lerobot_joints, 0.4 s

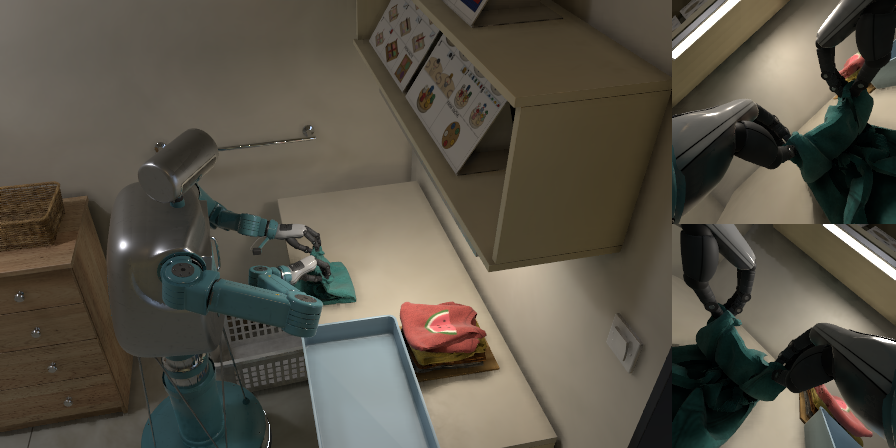R joints 88 25 -116 132 -12 -93 106, 463 -24 115, 59 16 -79, 76 21 61, 1, tips 17 42 123, 22 58 125, 4 57 125. L joints 20 37 -46 140 -20 -64 53, 463 110 118, 59 -15 -80, -77 19 -61, 2, tips 17 -42 122, 22 -59 125, 5 -59 125. Torso joints 263. Base. Camera 232 -1427 1378, 16 79 -60, 98 -22 -3
{"right_j1.pos": 87.9, "right_j2.pos": 25.3, "right_j3.pos": -116.3, "right_j4.pos": 132.0, "right_j5.pos": -12.5, "right_j6.pos": -93.0, "right_j7.pos": 106.5, "right_grip.pos": 1, "right_thumb_x.pos": 16.5, "right_thumb_y.pos": 41.7, "right_thumb_z.pos": 122.7, "right_index_x.pos": 21.9, "right_index_y.pos": 57.6, "right_index_z.pos": 125.1, "right_middle_x.pos": 4.3, "right_middle_y.pos": 57.3, "right_middle_z.pos": 124.6, "left_j1.pos": 20.5, "left_j2.pos": 37.2, "left_j3.pos": -45.9, "left_j4.pos": 139.7, "left_j5.pos": -19.6, "left_j6.pos": -63.9, "left_j7.pos": 52.5, "left_grip.pos": 2, "left_thumb_x.pos": 16.8, "left_thumb_y.pos": -42.0, "left_thumb_z.pos": 122.5, "left_index_x.pos": 21.6, "left_index_y.pos": -59.2, "left_index_z.pos": 125.1, "left_middle_x.pos": 4.7, "left_middle_y.pos": -58.6, "left_middle_z.pos": 124.8, "t1.pos": 263.1, "forward.pos": 0.0, "left.pos": 0.0, "turn_left.pos": 0.0}

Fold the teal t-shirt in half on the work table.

{"right_j1.pos": 82.6, "right_j2.pos": 23.2, "right_j3.pos": -122.0, "right_j4.pos": 130.4, "right_j5.pos": -24.6, "right_j6.pos": -98.2, "right_j7.pos": 108.8, "right_grip.pos": 0, "right_thumb_x.pos": 17.1, "right_thumb_y.pos": 54.7, "right_thumb_z.pos": 117.3, "right_index_x.pos": 20.4, "right_index_y.pos": 45.5, "right_index_z.pos": 120.2, "right_middle_x.pos": 3.9, "right_middle_y.pos": 52.7, "right_middle_z.pos": 122.2, "left_j1.pos": 10.8, "left_j2.pos": 37.5, "left_j3.pos": -46.3, "left_j4.pos": 137.4, "left_j5.pos": -35.3, "left_j6.pos": -54.0, "left_j7.pos": 59.6, "left_grip.pos": 0, "left_thumb_x.pos": 17.5, "left_thumb_y.pos": -54.6, "left_thumb_z.pos": 117.4, "left_index_x.pos": 20.6, "left_index_y.pos": -47.3, "left_index_z.pos": 120.7, "left_middle_x.pos": 4.8, "left_middle_y.pos": -53.6, "left_middle_z.pos": 122.6, "t1.pos": 264.9, "forward.pos": 0.0, "left.pos": 0.0, "turn_left.pos": 0.0}
